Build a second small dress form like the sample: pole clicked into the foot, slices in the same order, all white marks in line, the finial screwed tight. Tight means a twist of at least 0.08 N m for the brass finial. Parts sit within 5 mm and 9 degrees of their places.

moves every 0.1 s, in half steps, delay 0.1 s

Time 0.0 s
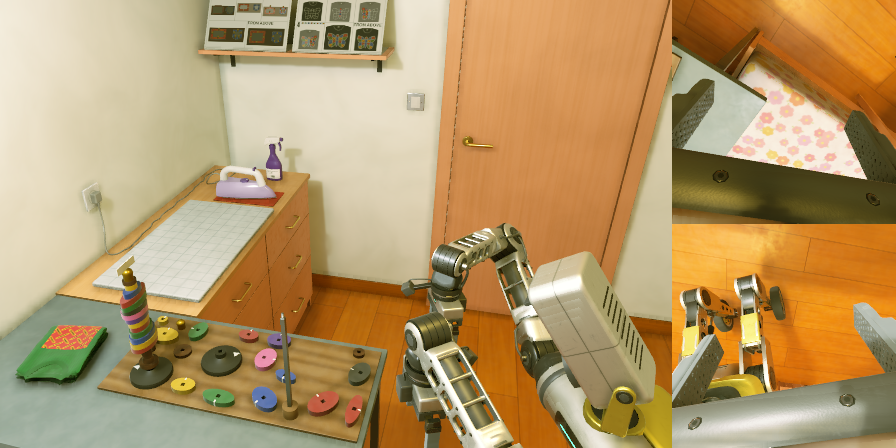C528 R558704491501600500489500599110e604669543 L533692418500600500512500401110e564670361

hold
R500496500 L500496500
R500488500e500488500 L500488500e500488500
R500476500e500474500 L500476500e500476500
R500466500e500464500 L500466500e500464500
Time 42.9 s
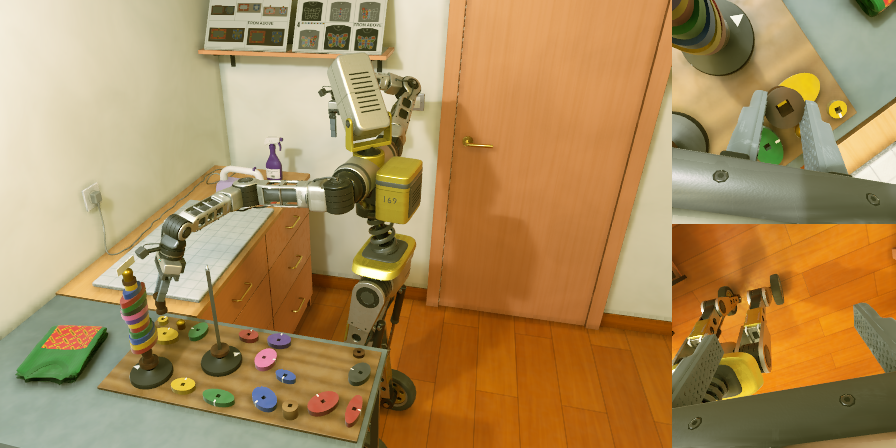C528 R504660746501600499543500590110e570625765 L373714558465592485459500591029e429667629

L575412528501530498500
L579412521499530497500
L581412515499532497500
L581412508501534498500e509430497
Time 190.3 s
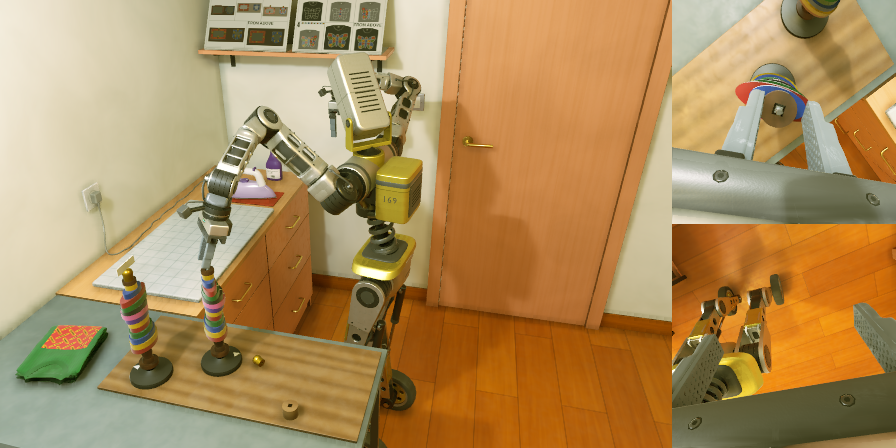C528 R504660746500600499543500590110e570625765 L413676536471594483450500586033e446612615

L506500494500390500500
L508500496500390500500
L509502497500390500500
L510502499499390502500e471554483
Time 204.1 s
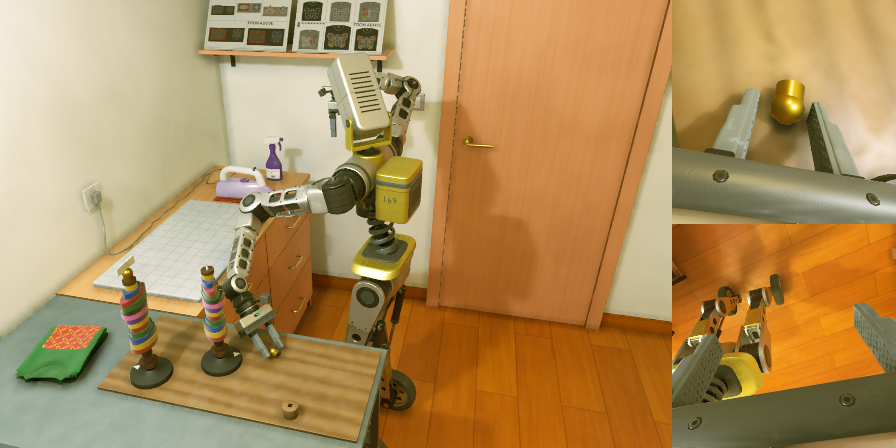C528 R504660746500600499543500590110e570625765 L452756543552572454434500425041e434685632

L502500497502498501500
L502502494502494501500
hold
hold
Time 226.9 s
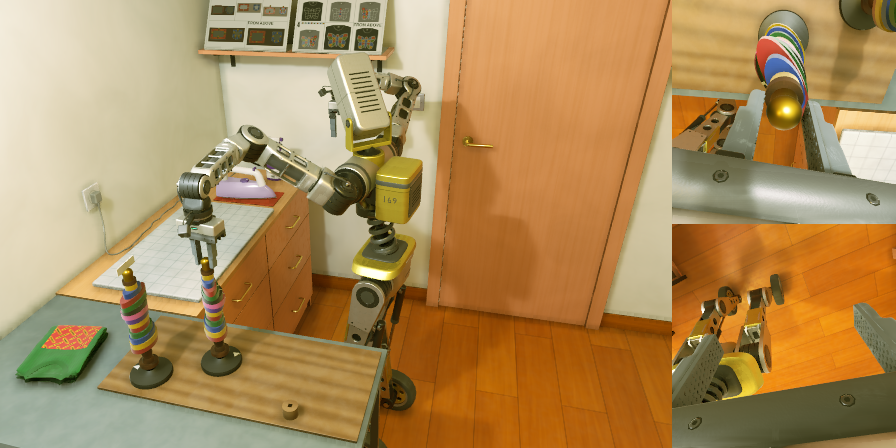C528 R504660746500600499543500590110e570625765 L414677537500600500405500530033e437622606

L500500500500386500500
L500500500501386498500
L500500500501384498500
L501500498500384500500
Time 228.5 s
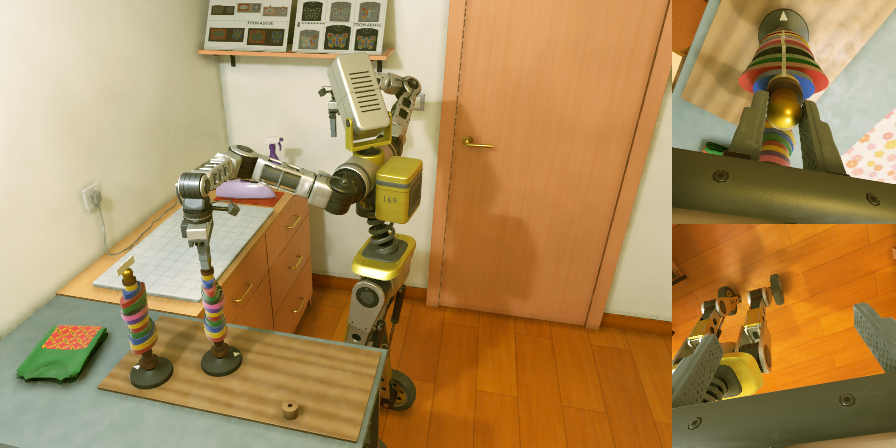C528 R504660746500600499543500590110e570625766 L414677537500600500500500400027e430634606

L500500500500614500500
L500500500500614500500
L500500500500616500500e517468499
L500500500500616500500
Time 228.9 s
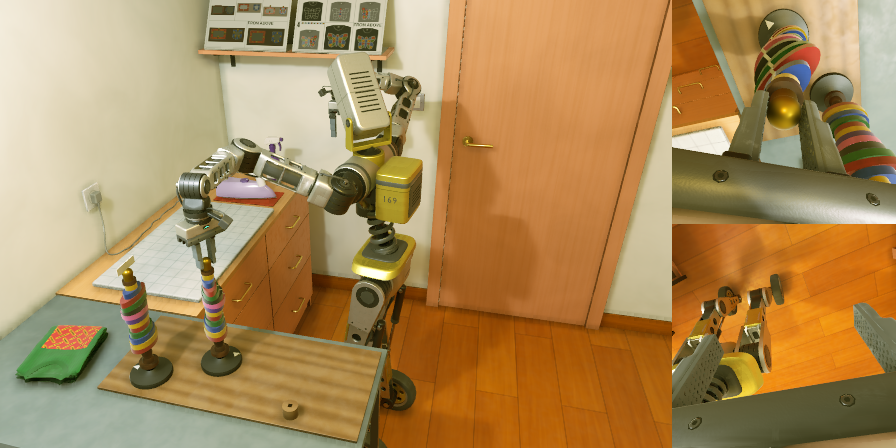C528 R504660746500600499543500590110e570625766 L414677537500600500425500434027e432629606

L500502500500616500500
L500502500500616500500
L500502500500614500500
L500502500500614500500e523466494
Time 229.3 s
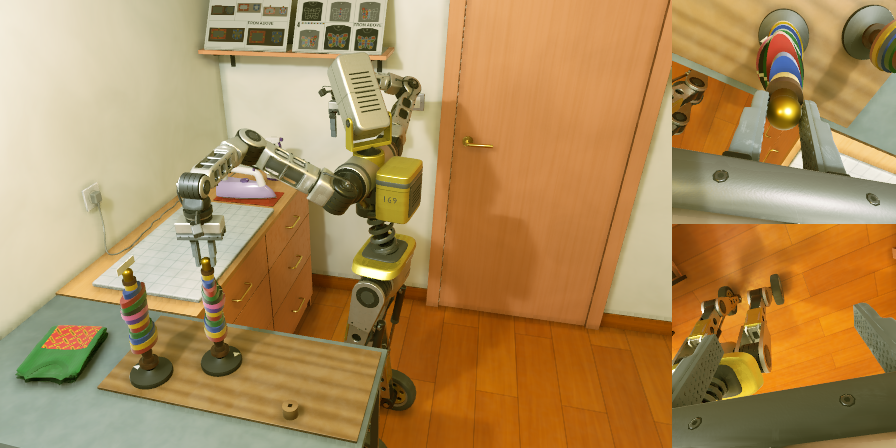C528 R504660746500600499543500590110e570625765 L414677537500600500401500516027e436623605

L500502500500616500500
L500502500500616500500
L500502500500614500500
L500502500500614500500
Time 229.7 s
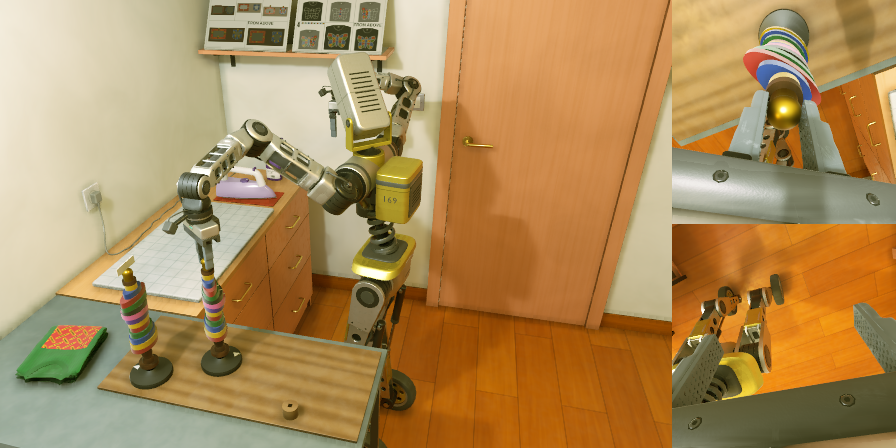C528 R504660746500600499543500590110e570625765 L414677537500600500448500586027e441616603

L500502500500616500500
L500502500500616500500e535468475
L500502500500614500500
L501502498502614501500
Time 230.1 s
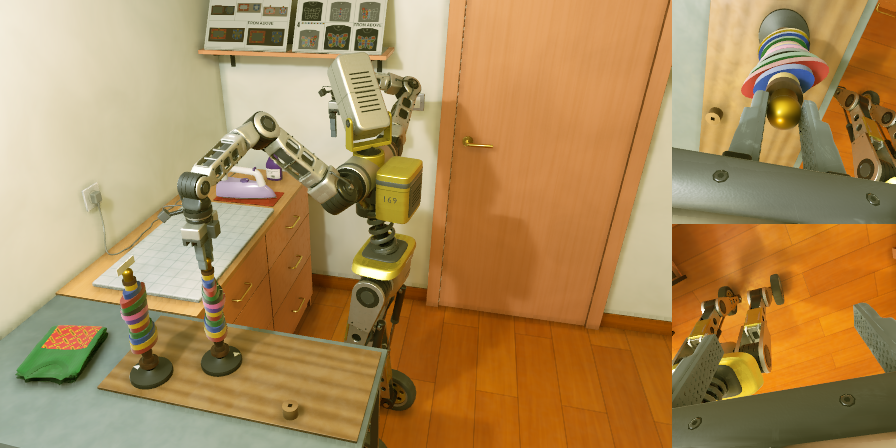C528 R504660746500600499543500590110e570625765 L414677537500600500532500595027e448609599

L499502497502616501500
L498502499500616500500
L500504500500614500500
L500504500500614500500
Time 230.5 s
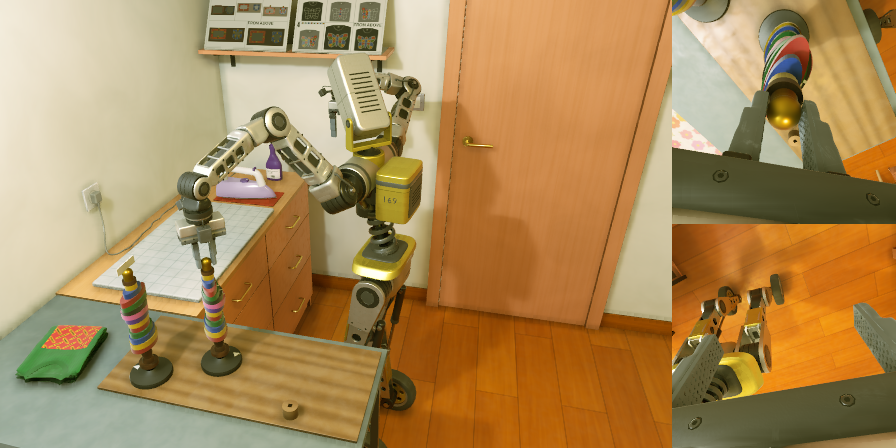C528 R504660746500600499543500590110e570625765 L414677537500600500593500536027e455604593

L500504500500608500500
L500504500500566500500
L500504500500522500500
hold
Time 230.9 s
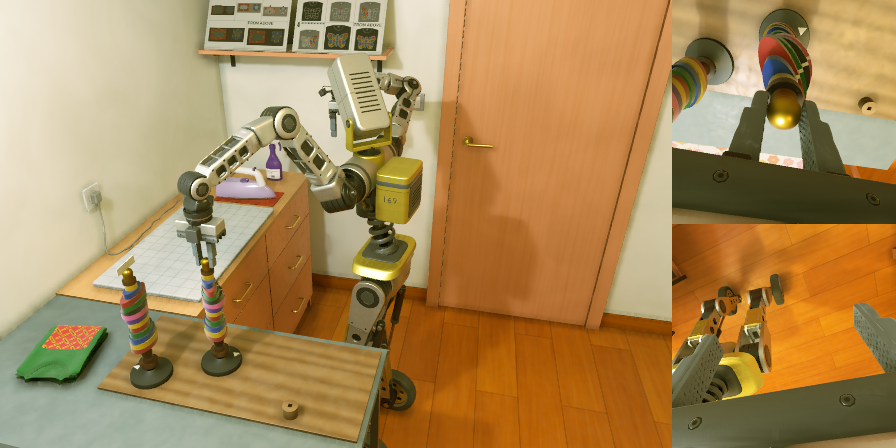C528 R504660746500600499543500590110e570625765 L414677537500600500594500466027e462601587

hold
L500500500500500500500
hold
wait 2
L500500500500498500514
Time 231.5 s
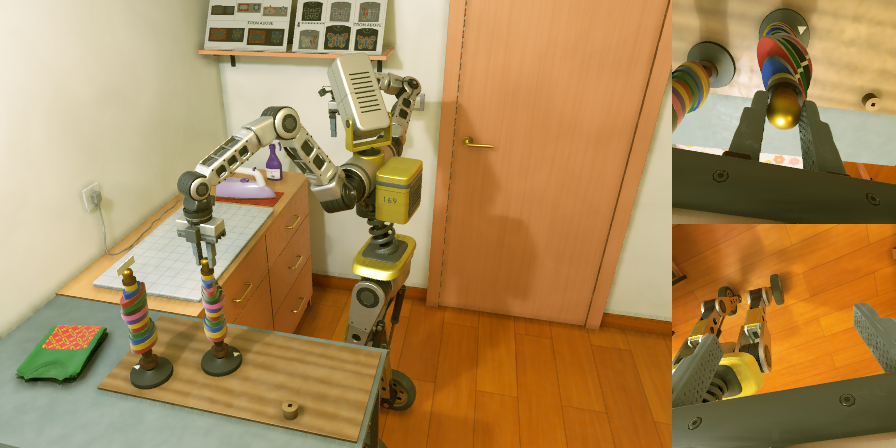C528 R504660746500600499543500590110e570625765 L414677537500600500593500464027e462601587

L500500500500500500506
L500500500500500500500
hold
L500500500500496500500
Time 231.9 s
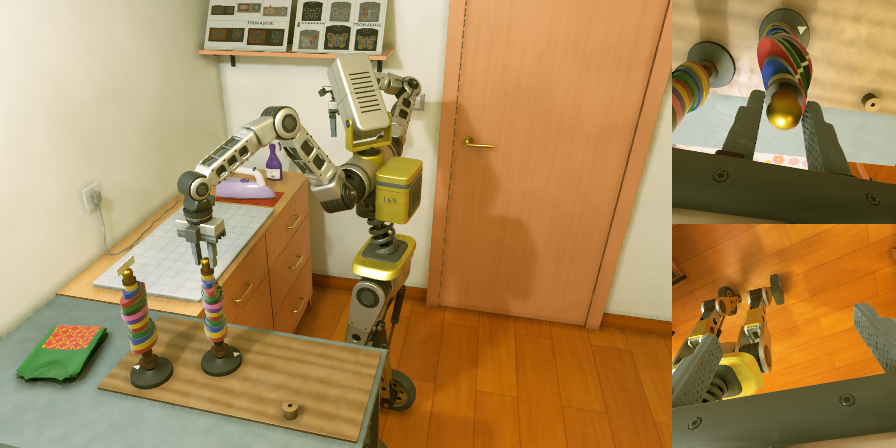C528 R504660746500600499543500590110e570625765 L414677537500600500593500464033e462601587

L500502500502460501500
L501502498502414501500
L500502500500390500500
L500500500500386500500
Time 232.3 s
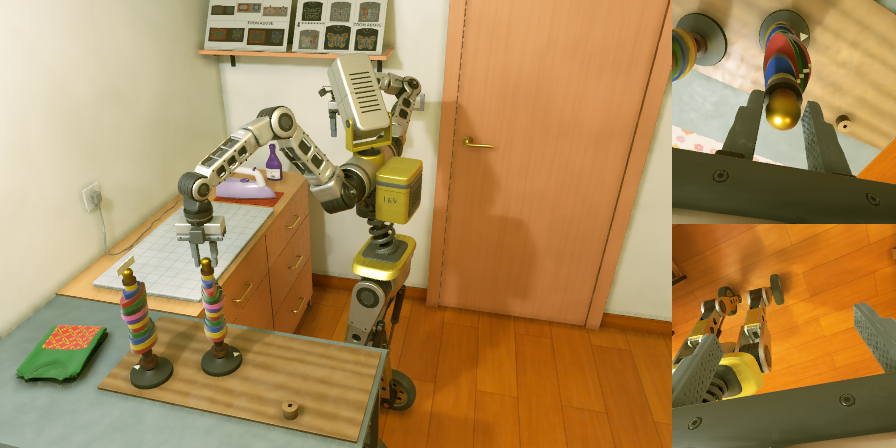C528 R504660746500600499543500590110e570625765 L414678537500600500600500506033e459602589

L500500500500384500500
L500500500500384500500
L500500500500386500500
L500498500500386500500
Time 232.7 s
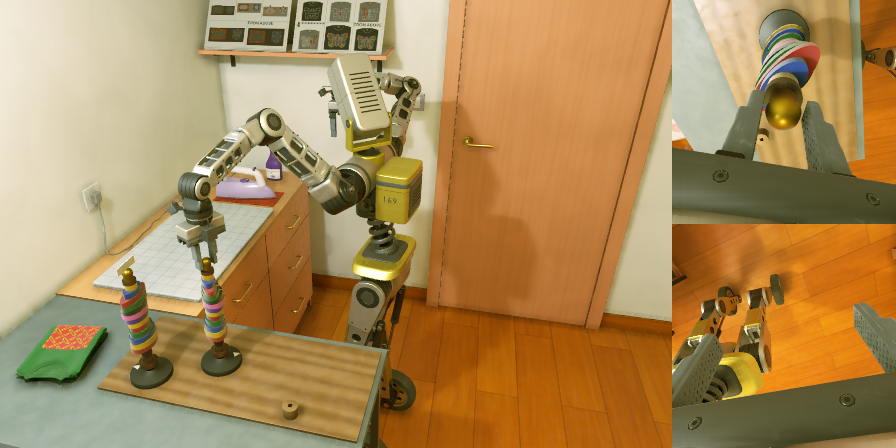C528 R504660746500600499543500590110e570625765 L414678537500600500559500580033e451607597

L500500500500384500500
L498500499500384500500
L500500500500384500500e475526512
L500500500500386500500
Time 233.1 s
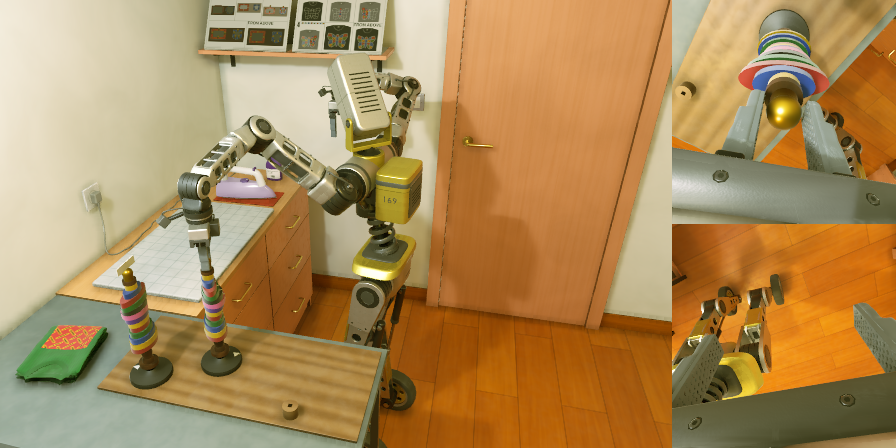C528 R504660746500600499543500590110e570625765 L414678537500600500476500597033e443613602

L502500501502386501500
L500500500500384500500
L500500500500384500500
L500500500500386500500
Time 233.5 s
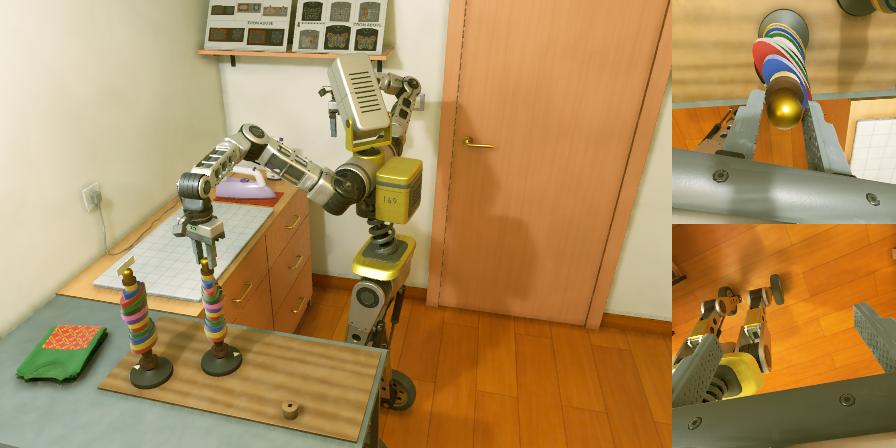C528 R504660746500600499543500590110e570625765 L414677537500600500410500545033e438620605

L501500498500384500500
L500500500500384500500
L500500500502384501500
L500500500502384501500e489522498
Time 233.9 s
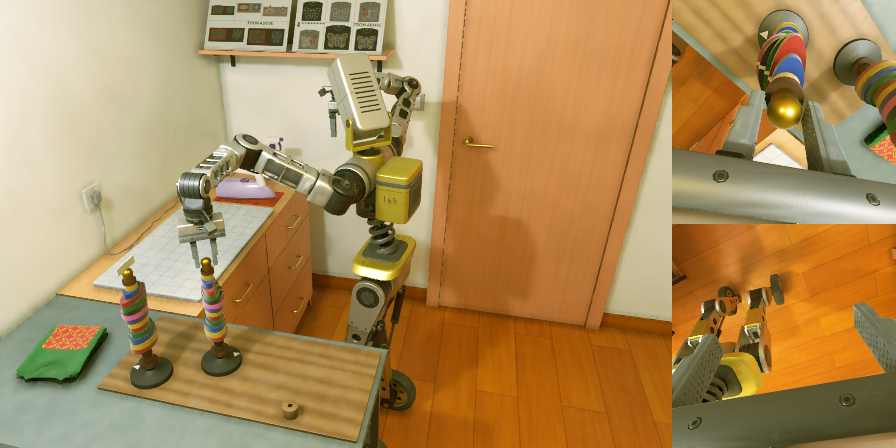C528 R504660746500600499543500590110e570625765 L414677537500600500408499460033e434627607

L500500500501386498500
L500500500501386498500
L500500500500384500500
L500500500500386500496
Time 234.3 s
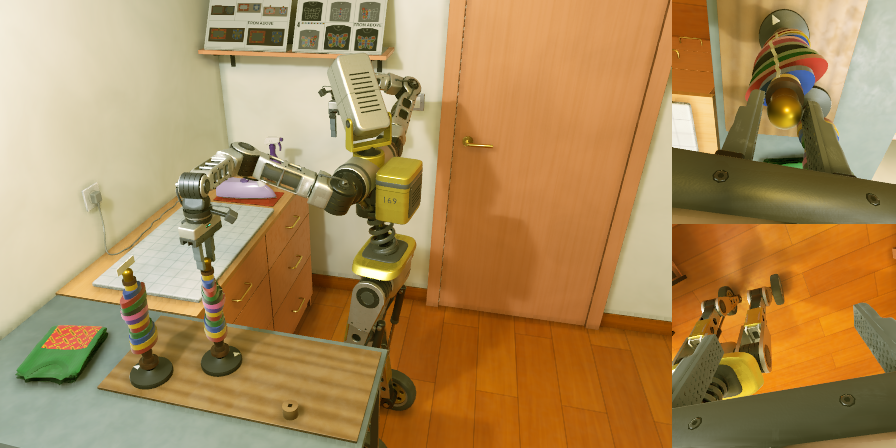C528 R504660746500600499543500590110e570625765 L414677537500600500471500404033e431633606

L500500500500424500500
L500500500500470500496
hold
L500500500502504501500
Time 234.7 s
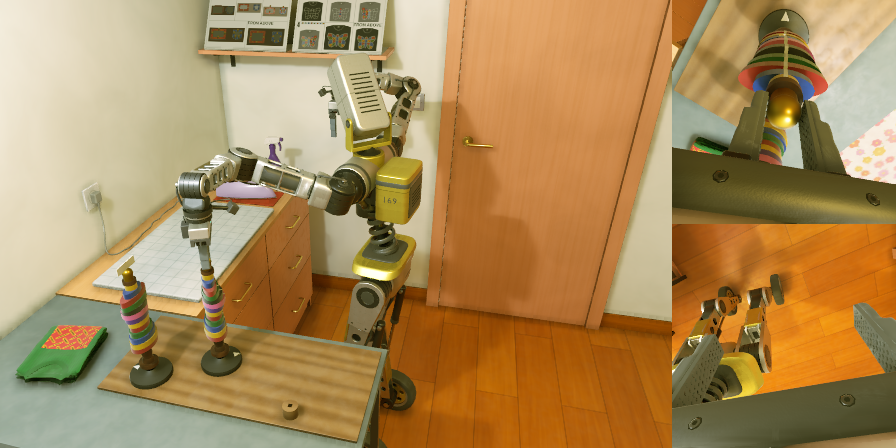C528 R504660746500600499543500590110e570625765 L414677537500600500517500401027e430636606

L500500500502540501500
L500500500500584500496
L500500500500610500500e512472503
L500500500500616500500
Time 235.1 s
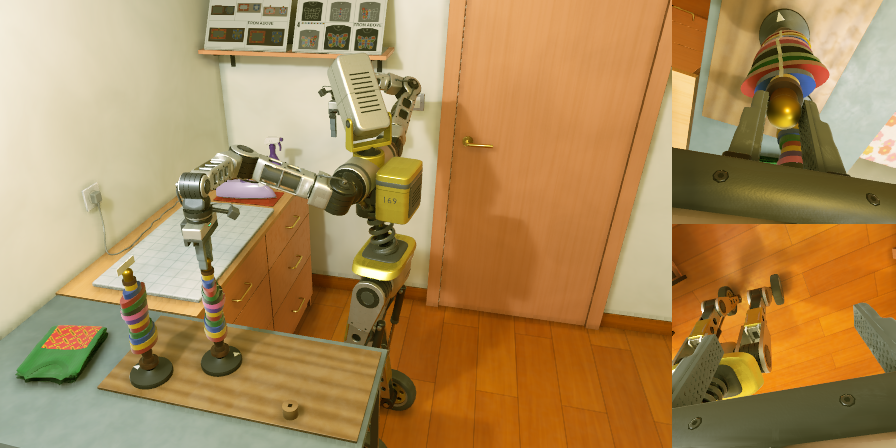C528 R504660746500600499543500590110e570625765 L414677537500600500475500403027e430635606

L500502500500616500500
L500502500500614500500
L500502500499614502500
L500502500499616502500
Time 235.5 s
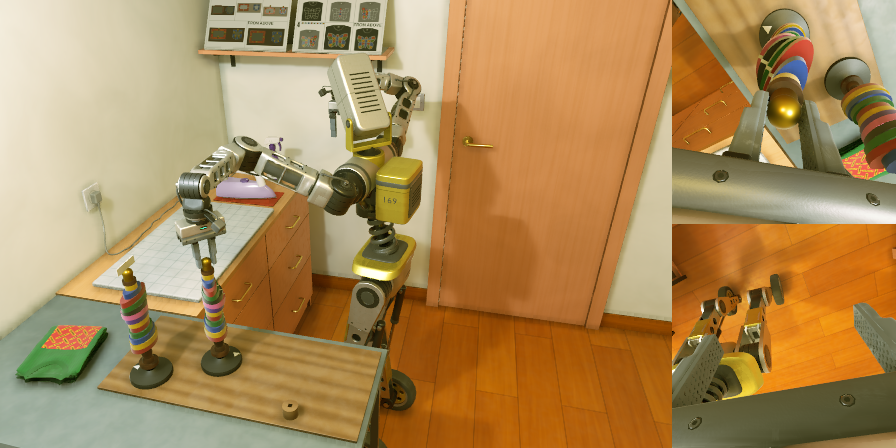C528 R504660746500600499543500590110e570625765 L414677537500600501410500457027e433629606

L498502499500616500500e519466496
L498502499500616500500
L500502500500616500500
L500502500499614502500
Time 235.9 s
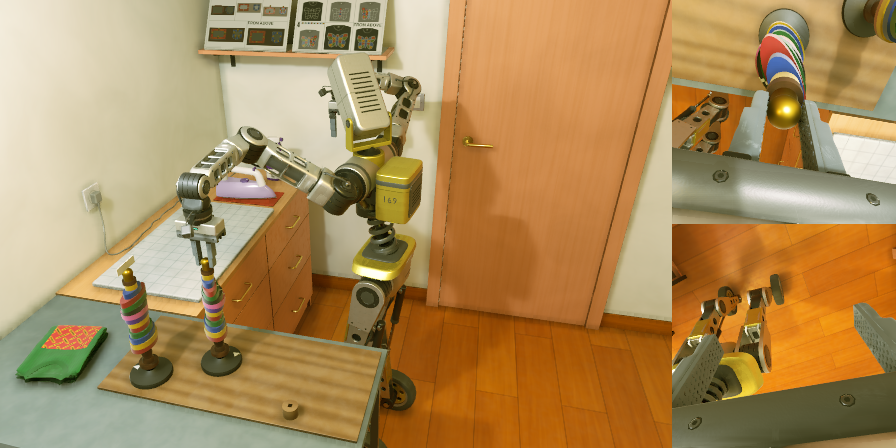C528 R504660746500600499543500590110e570625765 L414677537500600500409500542027e437622605

L500502500499614502500
L500502500500616500500
L500502500500616500500
L500502500500614500500e532466480
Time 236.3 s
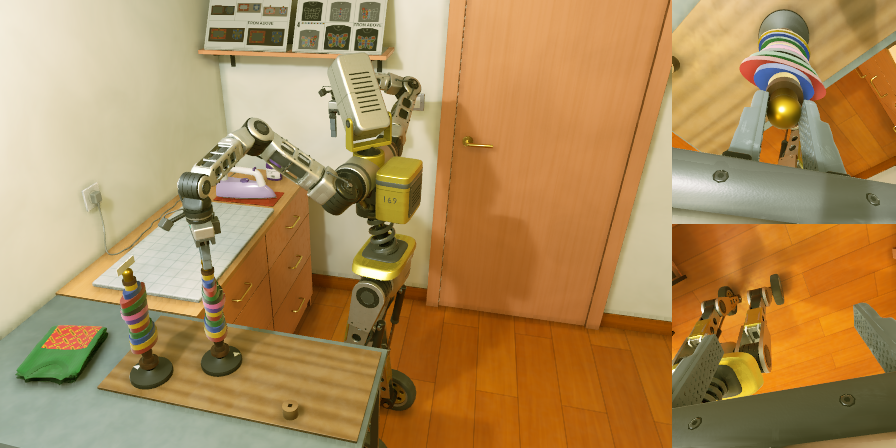C528 R504660746500600499543500590110e570625765 L414677537500600500473500596027e442615603

L500502500500614500500
L500502500500616500500
L498504499500616500500
L498504499500614500500
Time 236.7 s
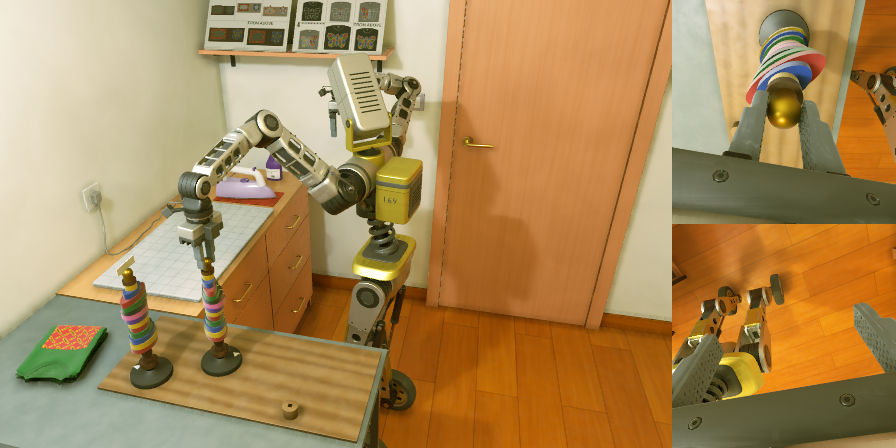C528 R504660746500600499543500590110e570625765 L414677537500600500556500583027e449608599

L501504498500614500500
L501504498500614500500
L500504500500614500500
L500504500500612500500
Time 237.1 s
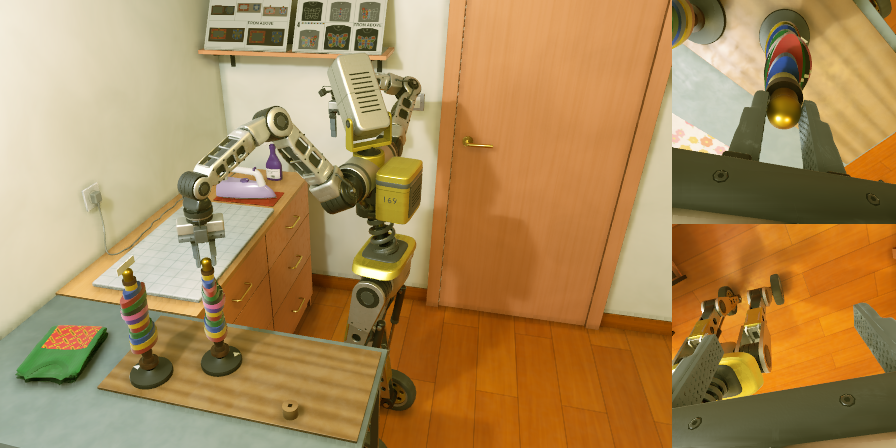C528 R504660746500600499543500590110e570625765 L414677537500600500599500511027e456603593

L500504500500576500500
L500504500500530500500
L500504500
hold
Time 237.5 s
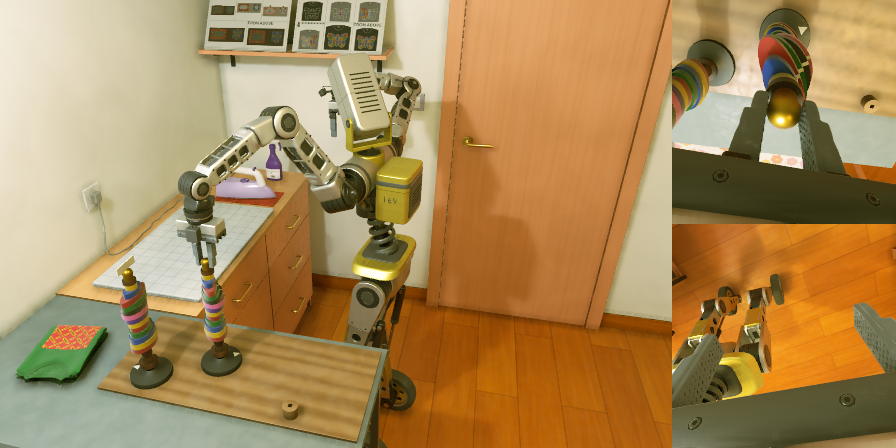C528 R504660746500600499543500590110e570625765 L414677537499600500594500466027e461601588

L500500500500500500500
hold
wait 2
L500500500500498500515
L500500500500500500506
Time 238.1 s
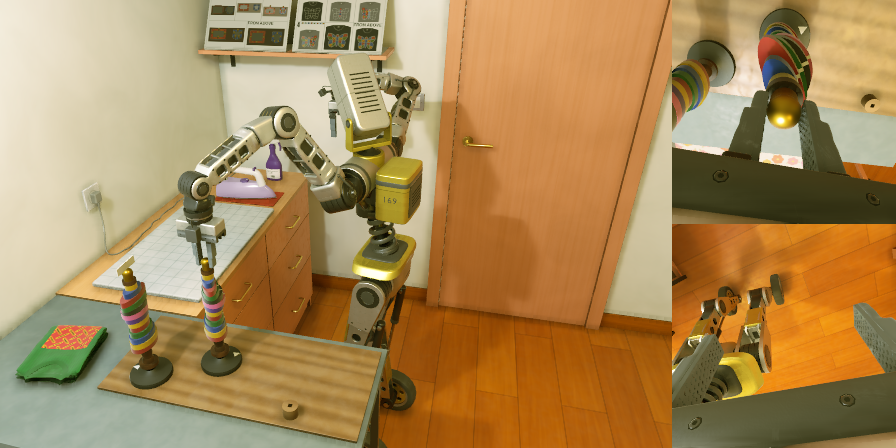C528 R504660746500600499543500590110e570625765 L414677537499600500594500465032e461601588

L500500500500500500496
hold
L500500500500500500496
hold
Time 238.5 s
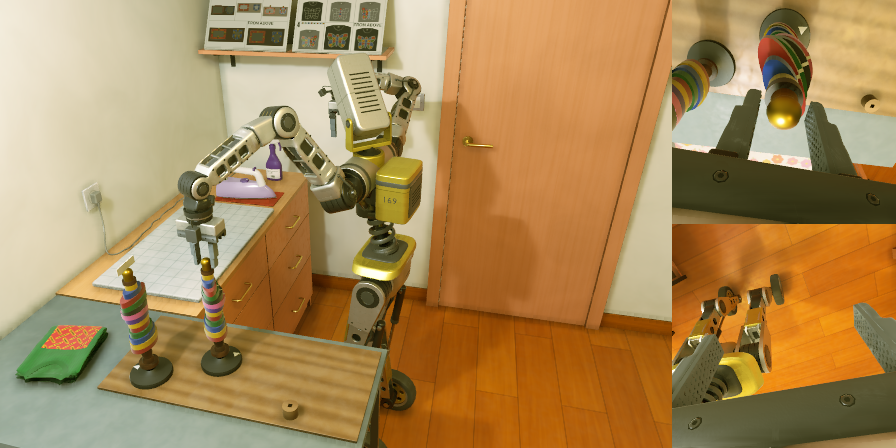C528 R504660746500600499543500590110e570625765 L414677537499600500594500465036e461601588

hold
L500502500503468499500
L501502498503420499500
L499502497500392500500
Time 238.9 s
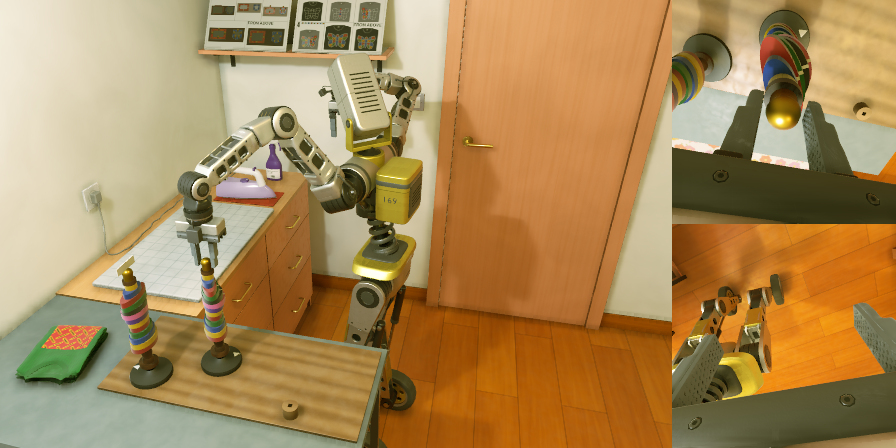C528 R504660746500600499543500590110e570625765 L414678537500600501598500483034e460601589

L500500500500386500503
L499500502500384500500
L500500500500384500496
L500500500500384500500
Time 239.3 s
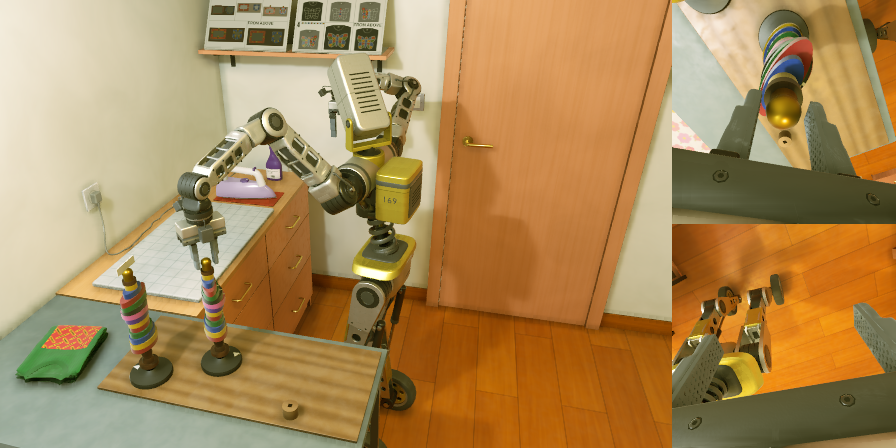C528 R504660746500600499543500590110e570625765 L414678537500600500577500564037e452606596

L500500500500384500500
L500500500500386500500
L500500500500386500500
L500500500500384500500
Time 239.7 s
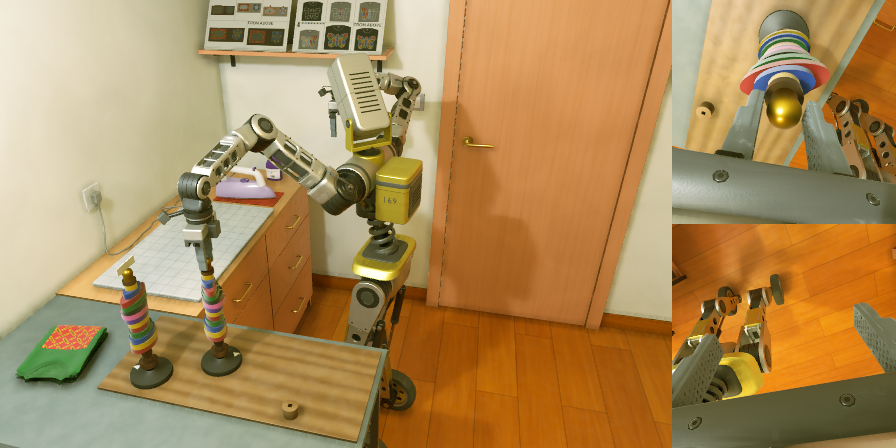C528 R504660746500600499543500590110e570625765 L414678537500600500501500600033e445612602

L500500500500384500500e478528512
L500500500500384500500
L500500500500384500500
L500500500500384500500
